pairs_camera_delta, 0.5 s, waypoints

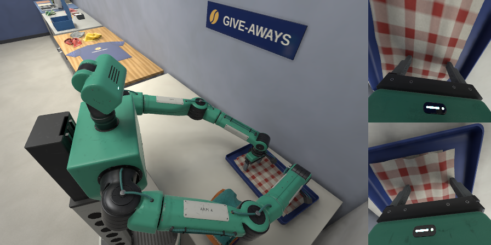R 498 378 953, -1 73 69, -88 33 -35, 106. L 397 249 1090, 1 73 69, -88 34 -35, 93. Base. Camera 950, 0 -73 -69

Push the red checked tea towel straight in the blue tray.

R: position x=+2 y=+2 z=+1 rotation rx=-0.3 ry=+0.2 rz=-0.2 grip=+1 | L: position x=-2 y=+1 z=-1 rotation rx=+0.0 ry=-0.1 rz=+0.1 | base forward=+0 left=+0 turn_left=+0.0
